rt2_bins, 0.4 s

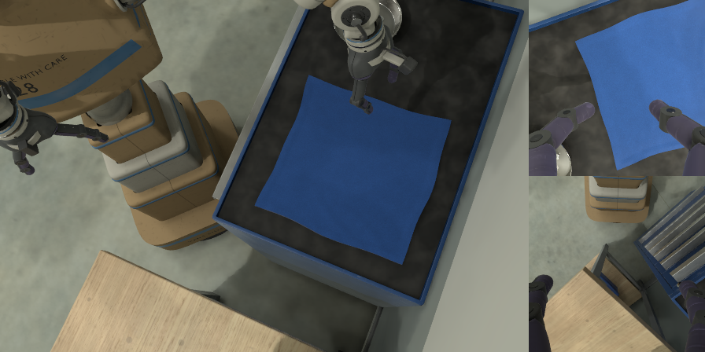R 284 5 1190, 0 0 -100, 0 100 0, 126, tips 0 -74 146, 0 74 147. L 393 578 1138, 22 16 -96, 49 -87 -3, 56, tips 0 42 147, 0 -31 147. Camera 715 351 1947, -30 -3 -95, 37 92 -15

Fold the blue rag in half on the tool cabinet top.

0 128 128 128 128 128 128 0 128 128 128 128 128 128 154 180 108 135 110 161 178 128 122 127 128 129 127
